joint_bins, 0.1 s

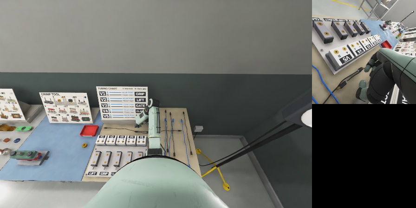R joints -2 22 86 33 -110 -98, 568 108 99, 11 -7 -99, -32 94 -10, 16, tips 22 32 129, 23 81 130, 8 52 90, -13 48 80. Torso joints 705. Base. Head 0 49. Camera 108 0 903, 66 0 -75, 0 -100 0

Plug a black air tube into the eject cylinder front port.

127 132 115 127 127 115 35 128 128 128 128 128 128 128 128 128 128 128 128 128 128 128 128 128 128
